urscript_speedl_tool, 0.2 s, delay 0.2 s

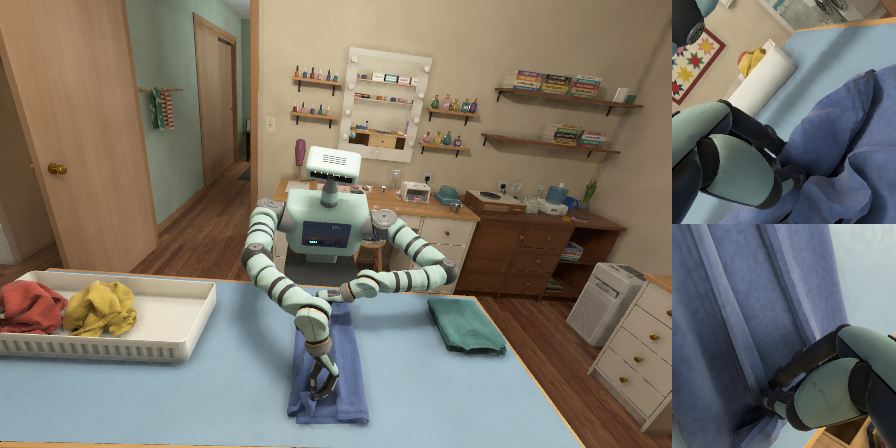R 26 686 506, -35 82 -45, 91 42 7, 0, tips 15 39 103, 18 49 106, 3 38 102. L 14 684 800, -34 94 -3, 94 34 7, 0, tips 15 -39 102, 18 -49 106, 3 -43 104. Base. Camera 1514, 5 41 91, 99 -11 0

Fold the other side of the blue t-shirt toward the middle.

speedl(in_tool([0.000, 0.000, 0.000, 0.00, 0.00, 0.00]), a=5) # right
rq_move(211) # right
set_thumb([-0.007, -0.028, 0.006]) # right
set_index([0.000, 0.012, 0.002]) # right
set_middle([0.004, 0.019, 0.004]) # right
speedl(in_tool([0.000, 0.000, 0.000, 0.00, 0.00, 0.00]), a=5) # left
rq_move(208) # left
set_thumb([-0.005, 0.028, 0.007]) # left
set_index([-0.001, -0.010, 0.003]) # left
set_middle([0.000, -0.010, 0.002]) # left
set_base([0.000, 0.000, 0.00])
